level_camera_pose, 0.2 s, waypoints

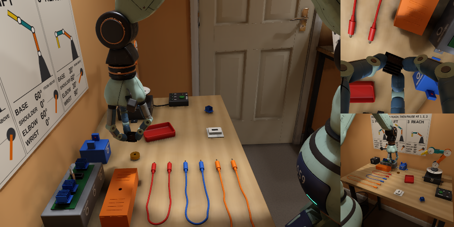R -122 319 561, -4 100 1, -98 -4 20, 19, tips 0 -23 146, 13 8 144, -11 8 143. Base. Camera 433, -3 43 90, 100 6 0
R470580390496600501402496520019t500500500i500500500m500500500 B500500500

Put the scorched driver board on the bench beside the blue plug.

R478582396497600501404497526004t500510496i494492496m502496498
